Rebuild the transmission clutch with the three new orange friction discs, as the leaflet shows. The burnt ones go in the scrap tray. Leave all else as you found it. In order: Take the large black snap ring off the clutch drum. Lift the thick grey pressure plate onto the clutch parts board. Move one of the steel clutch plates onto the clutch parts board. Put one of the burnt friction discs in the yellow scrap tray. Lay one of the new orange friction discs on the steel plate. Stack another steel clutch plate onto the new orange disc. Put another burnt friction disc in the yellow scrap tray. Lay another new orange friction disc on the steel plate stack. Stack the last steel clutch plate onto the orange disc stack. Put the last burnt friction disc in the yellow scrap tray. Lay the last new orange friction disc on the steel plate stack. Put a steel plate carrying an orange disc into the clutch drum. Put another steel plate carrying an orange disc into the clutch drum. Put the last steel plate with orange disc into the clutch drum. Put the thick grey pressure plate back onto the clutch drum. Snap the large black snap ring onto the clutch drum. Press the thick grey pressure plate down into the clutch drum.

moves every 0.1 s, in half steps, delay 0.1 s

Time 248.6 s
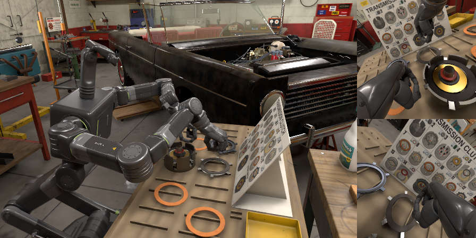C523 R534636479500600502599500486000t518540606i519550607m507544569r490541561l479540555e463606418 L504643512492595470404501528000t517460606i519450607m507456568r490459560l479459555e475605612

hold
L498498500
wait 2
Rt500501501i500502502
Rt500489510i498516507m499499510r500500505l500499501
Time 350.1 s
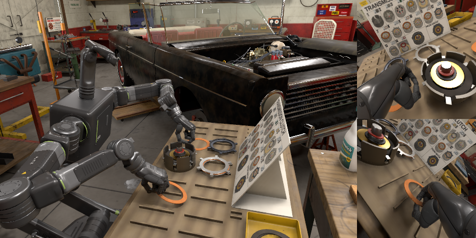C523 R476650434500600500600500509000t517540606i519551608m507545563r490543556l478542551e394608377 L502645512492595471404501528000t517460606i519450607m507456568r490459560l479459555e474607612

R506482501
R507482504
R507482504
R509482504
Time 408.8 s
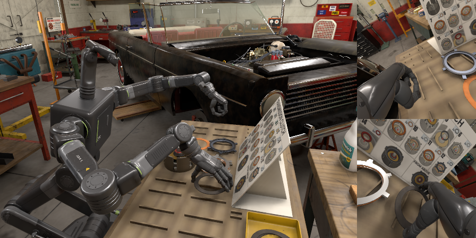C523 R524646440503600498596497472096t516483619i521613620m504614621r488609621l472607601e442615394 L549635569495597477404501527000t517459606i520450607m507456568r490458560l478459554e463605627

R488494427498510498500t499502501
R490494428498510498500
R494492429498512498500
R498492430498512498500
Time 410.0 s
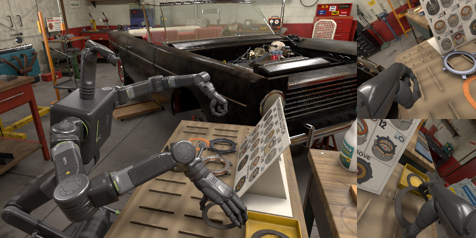C523 R529641398509599494587489451096t515483620i521613620m504614621r488609621l472607601e428613386 L549635569495597477404501527000t517459606i520450607m507456568r490458560l478459554e463605627

R551492458495508495500
R553494465495508495500
R558494470495508493500
R560494473495508493500
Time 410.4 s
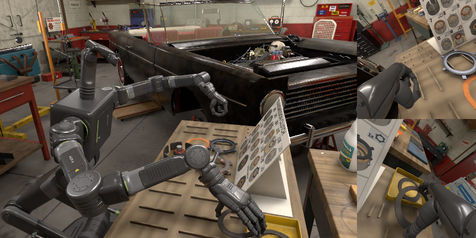C523 R540640389512599491583485446096t515483620i521613620m504614621r488609621l472607601e435612390 L549635569495597477404501527000t517459606i520450607m507456568r490458560l478459554e463605627

R560494473497506495500
R557494474497504495500
R554498480497504495500
R545504484495502495500
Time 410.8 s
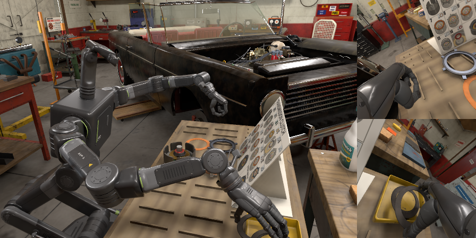C523 R551640384514598489581482444096t515483620i521613620m504614621r488609621l472607601e445611397 L549635569495597477404501527000t517459606i520450607m507456568r490458560l478459554e463605627

R538508488497502495500
R527514492
R517518496498500498500
R509520496
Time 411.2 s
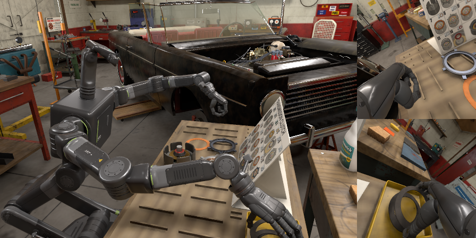C523 R560643381516598488579480443096t515483620i521613620m504614621r488609621l472607601e452611404 L549635569495597477404501527000t517459606i520450607m507456568r490458560l478459554e463605627

R505518497
R502514500
R500510502
R497508503
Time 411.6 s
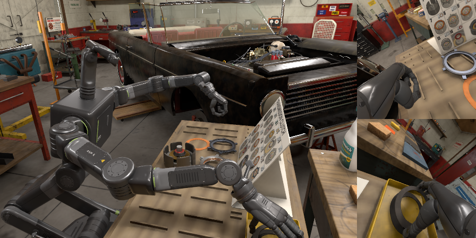C523 R561647380517598487579479443096t515483620i521613620m504614621r488609621l472607601e454612405 L549635569495597477404501527000t517459606i520450607m507456568r490458560l478459554e463605627

hold
R496502501
hold
hold
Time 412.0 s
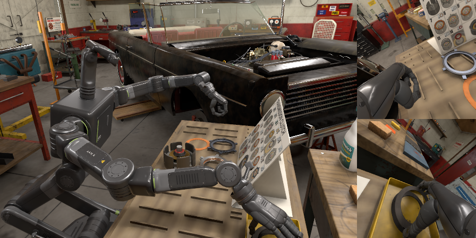C523 R561648380517598487579479443096t515483620i521613620m504614621r488609621l472607601e454613405 L549635569495597477404501527000t517459606i520450607m507456568r490458560l478459554e463605627

R498496502
hold
hold
hold
R497494503
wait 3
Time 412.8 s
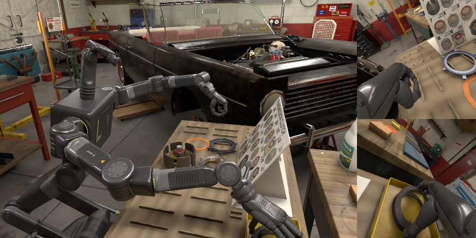C523 R561648381517598487579479443096t515483620i521613620m504614621r488609621l472607601e454613405 L549635569495597477404501527000t517459606i520450607m507456568r490458560l478459554e463605627

Rt500501500
Rt500501500i500499500m500499500
Rt500499500i500501500m500501500r500501500
Rt500499499i500502499m500502499r500502499l500502499
Rt500498498i500502498m500503498r500502498l500503498
Rt500496498i500504497m500504497r500505496l500504497
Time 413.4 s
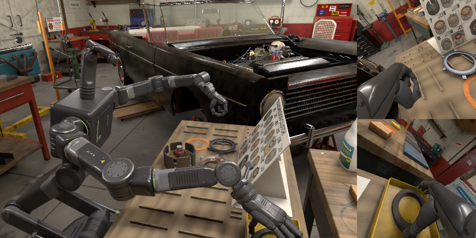C523 R561648381517598487579479443096t515482619i521614619m504615620r488610620l472607600e454613405 L549635569495597477404501527000t517459606i520450607m507456568r490458560l478459554e463605627

Rt499494498r500508495l500509493
Rt498495498r500508495
Rt499497498l500504496
Rt501499499l500502499
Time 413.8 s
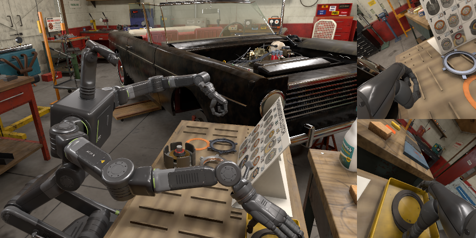C523 R561648381517598487579479443096t514476617i521617617m504618618r488619614l472615594e454613405 L549635569495597477404501527000t517459606i520450607m507456568r490458560l478459554e463605627

Rt499499499i500501500
Rt500499499
hold
Rt500498499
Rt500504503i500493505m500495504r500495504l500496504
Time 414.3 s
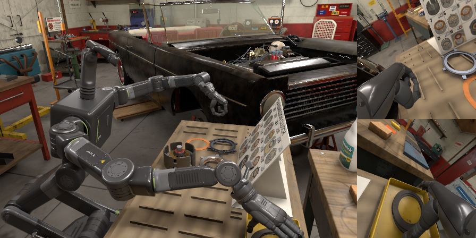C523 R561648381517598487579479443096t515476616i521619617m504619618r488620614l472616593e454613405 L549635569495597477404501527000t517459606i520450607m507456568r490458560l478459554e463605627

R498494500t500510506i500487507m500489507r500489507l500490508
R498488500t500510506i500491505m500489507r500488507l500489508
R498480500t500508504i500494503m500494503r500494503l500496503
R498476500t500502500i500496502m500496501r500497502l500498502
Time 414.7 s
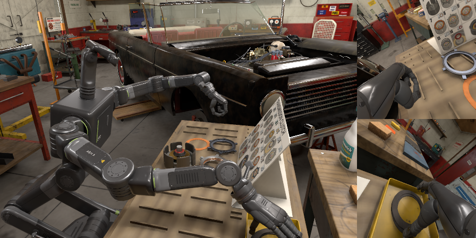C523 R561647381517598487579479443096t515484621i521608623m504609624r488610620l472607600e454613405 L549635569495597477404501527000t517459606i520450607m507456568r490458560l478459554e463605627

R498470500t500505501i500494503m500496501
R491468504t500501500i500499500m500499500
R479468510502498500500m500501500
R463472516503496503500
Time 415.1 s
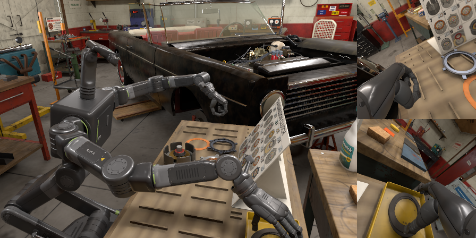C523 R561642381517598487579479443096t515489623i521603625m504605625r488607622l472603603e454610405 L549636569495597477404501527000t517459606i520450607m507456568r490458560l478459554e463605627

R445474524503494505500
R428478535505492507500
R415482540505492507500
R413482550506490510500
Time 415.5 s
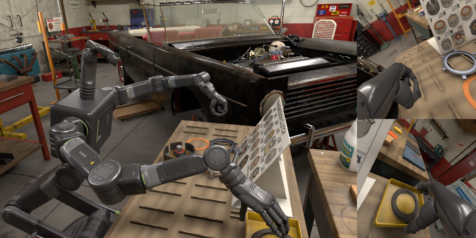C523 R551637386515598489582482446096t515488623i521606624m504606625r488607622l472603603e445610397 L549635569495597477404501527000t517459606i520450607m507456568r490458560l478459554e463605627

R415482558506488510500
R424482571506486510500
R433484577506486510500
R441484587506484510500
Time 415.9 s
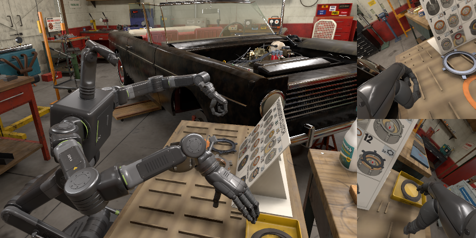C523 R534634397510599493587488452096t515488623i521606624m504606625r488607622l472603603e434610389 L549635569495597477404501527000t517459606i520450607m507456568r490458560l478459554e463605627

R448484591504482509500
R453484598504480509500
R456484601504482509500
R462486602504482509500
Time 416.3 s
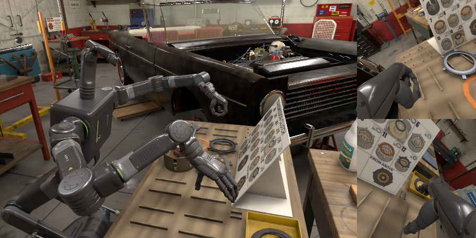C523 R523631415505600497592494462096t515488623i521606624m504606625r488607622l472603603e432609387 L549635569495597477404501527000t517459606i520450607m507456568r490458560l478459554e463605627

R470488604505482507500
R480488606503482505500
R491490611501482504500
R499494613502480502500
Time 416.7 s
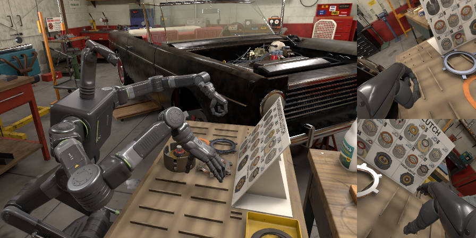C523 R517629436501600499596499474096t515488623i521606624m504606625r488607622l472603603e438608391 L549636569495597477404501527000t517459606i520450607m507456568r490458560l478459554e463605627

R503500613502480502500
R505502614500482500500
R504500616500482500500
R505498614500482500500
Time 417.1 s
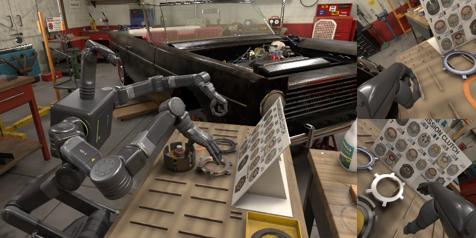C523 R517629460499600499599501487096t515488623i521606624m504606625r488607622l472603603e450607401 L549636569495597477404501527000t517459606i520450607m507456568r490458560l478459554e463605627

R503498612500482500500
R500498609500484498500
R495500603502484498500
R489504602502484498500
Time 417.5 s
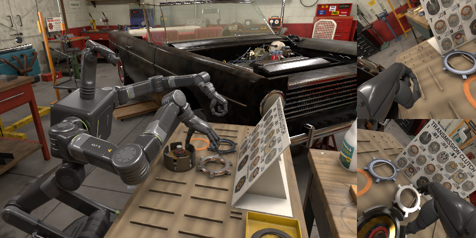C523 R518629483499600499600501499096t515488623i521606624m504606625r488607622l472603603e461606415 L549636569495597477404501527000t517459606i520450607m507456568r490458560l478459554e463605627

R484510599502486500500
R479514600500488500500
R478516597500490500500
R477516593500488498500e523512571
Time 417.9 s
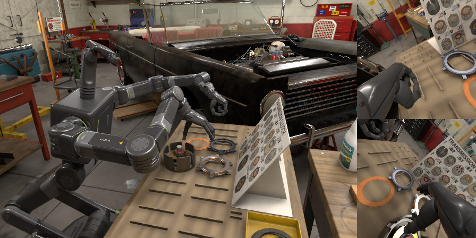C523 R515631504499600499600501509096t515488623i521606624m504606625r488607622l472603603e468605429 L549636569495597477404501527000t517459606i520450607m507456568r490458560l478459554e463605627

R478518589502488498500
R478522577502490500500
R475528564500490500500
R476532544500492498500
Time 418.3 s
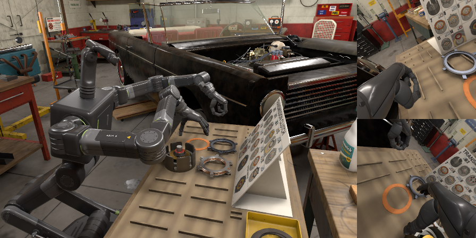C523 R511635523499600499598501517096t515488623i521606624m504606625r488607622l472603603e472607442 L549635569495597477404501527000t517459606i520450607m507456568r490458560l478459554e463604627

R476538523500492498500
R480538508502494500500
R484534498502496500500
R487524495500496500500
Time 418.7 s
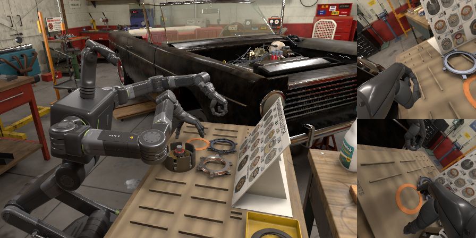C523 R507643529500600499597500523096t515488623i521606624m504606625r488607622l472603603e473611446 L549636569495597477404501527000t517459606i520450607m507456568r490458560l478459554e463605627

R491514496
R495508497
R497502497
hold
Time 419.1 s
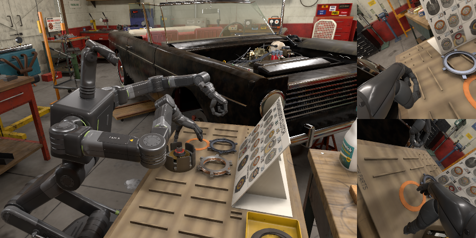C523 R505647529500600499597500524096t515488623i521606624m504606625r488607622l472603603e472613444 L549635569495597477404501527000t517459606i520450607m507456568r490458560l478459554e463604627

hold
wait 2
R499498496
hold
hold
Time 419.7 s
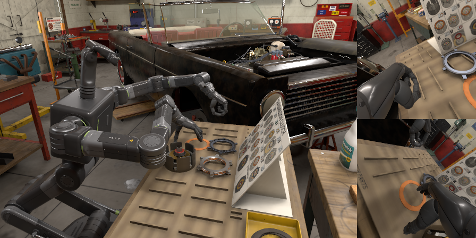C523 R505647528500600499597500524096t515488623i521606624m504606625r488607622l472603603e472613444 L549636569495597477404501527000t517459606i520450607m507456568r490458560l478459554e463605627

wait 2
Rm500499500
Ri498500500m500488501r500494501l500501500
Ri496500500m500457488r500469498l501483506
Ri495500500m502443464r501439475l505452500
Ri496500500m502458455r502444449l507438474
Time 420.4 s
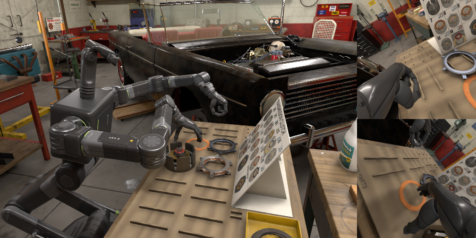C523 R505647528500600499597500524093t515488623i519606624m504587624r488595623l472599605e472613444 L549636569495597477404501527000t517459606i520450607m507456568r490458560l478459554e463605627

Rm502482467r499470452l505459454
Rm501496487r501495475l501486463
Rm500498493r501500494l500500482
Rm500500496r501500498l501500497
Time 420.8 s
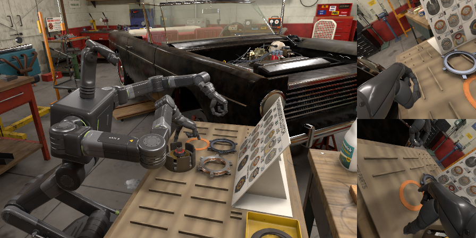C523 R505647528500600499597500524072t515488623i515606624m506544579r489540571l478538566e472613444 L549636569495597477404501527000t517459606i520450607m507456568r490458560l478459554e463605627

Rm500500497r500500498l501500498
Rt501509502i500497501r500501496l500500497
Rt500515502i499492502
R498502498t500516498i499489501
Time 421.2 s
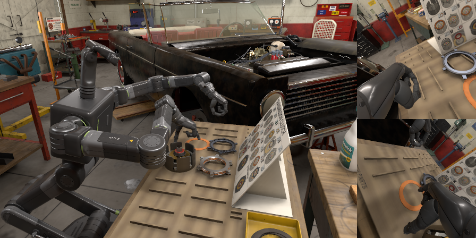C523 R505647528500600499597500524069t515490623i515605624m506543575r490540568l479539561e472613444 L549636569495597477404501527000t517459606i520450607m507456568r490458560l478459554e463605627

R498508498t500512492i500488499
R497512497t500511485i500489494
R496514499t501509486i501488486
R496514499t501511490i501488484
